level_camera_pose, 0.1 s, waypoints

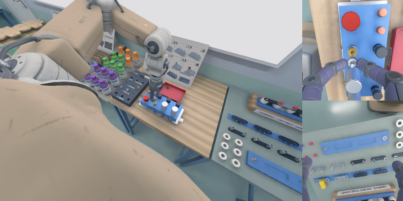R 613 298 -61, 0 100 0, -72 0 70, 126, tips 0 -74 146, 0 74 147. L 23 486 359, 0 100 0, 52 0 86, 12, tips 0 14 146, 0 -15 146. Base. Head 44 55. Camera 573, 0 82 57, 100 0 0
R653574235500600500428500570126t500500500i500500500 L506622340500600500552500586012t500500500i500500500 B500500500 E500500

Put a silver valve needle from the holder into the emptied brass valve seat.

L506622339500600500552500585000t500495498i500508497 B501500500 E498499
